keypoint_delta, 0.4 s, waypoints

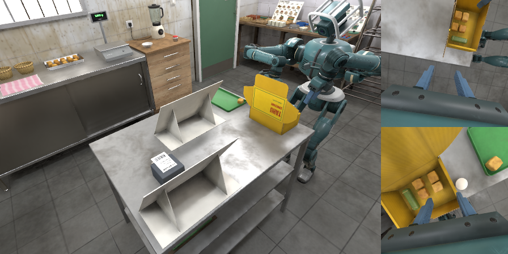R 430 679 1186, -20 98 -10, -37 2 93, 56. L 523 537 886, -16 97 18, 81 3 58, 50. Base. Camera 1634, -4 60 80, 100 6 0

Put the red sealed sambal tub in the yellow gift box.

R466500519469501511568507526 L501500501498500500499500499 B500500500
